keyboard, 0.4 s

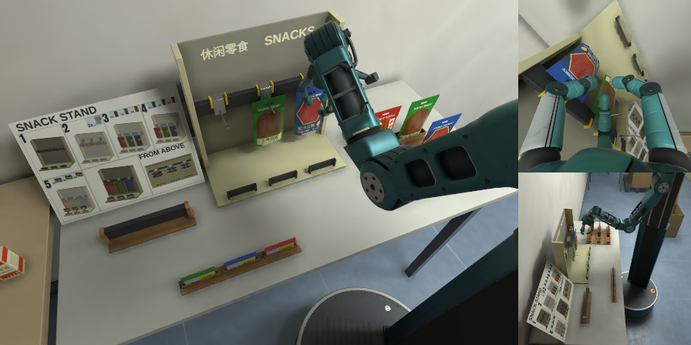R 135 519 631, -10 97 23, -69 10 -72, 27, tips 0 -22 152, 19 11 152, -18 11 152. Base. Camera 765, -3 79 62, 100 3 0

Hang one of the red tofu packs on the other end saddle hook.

> d91 f10 s19 k4
